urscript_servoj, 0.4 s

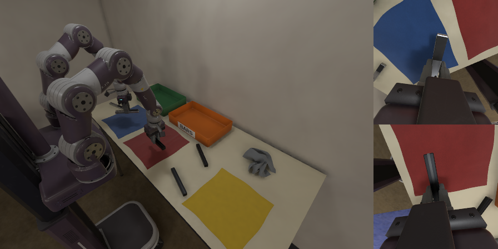R joints -15 12 50 96 26 21 -100, 371 -63 109, 0 16 -99, 100 0 0, 19. L joints 13 20 28 111 0 21 -53, 379 267 134, 0 -1 -100, -63 -77 0, 21. Torso joints 805. Base. Camera 48 -706 760, 51 60 -62, 75 -66 -3
servoj([-0.2646, 0.2170, 0.8644, 1.6805, 0.4625, 0.3737, -1.7385]) # right
rq_move(203) # right
servoj([0.2301, 0.3554, 0.4837, 1.9294, 0.0048, 0.3728, -0.9223]) # left
rq_move(198) # left
set_torso([0.805])
set_base([0.000, 0.000, 0.0000])

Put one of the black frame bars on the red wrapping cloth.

servoj([-0.2651, 0.2146, 0.8653, 1.6814, 0.4649, 0.3741, -1.7401]) # right
rq_move(230) # right
servoj([0.2306, 0.3545, 0.4835, 1.9302, 0.0017, 0.3737, -0.9197]) # left
rq_move(223) # left
set_base([-0.008, 0.009, 0.0221])
